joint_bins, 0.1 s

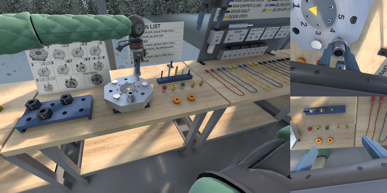R joints -3 116 18 105 -62 96 -159, 602 -584 340, 0 0 -100, 0 -100 0, 110. L joints 105 5 -94 91 104 -86 164, 691 -245 141, 1 -1 -100, 98 -18 1, 29. Torso joints 492. Base. Camera 138 -42 459, 69 -31 -66, -41 -91 0

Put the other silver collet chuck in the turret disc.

128 128 128 128 128 128 128 255 128 128 128 128 128 128 128 0 128 128 128 128
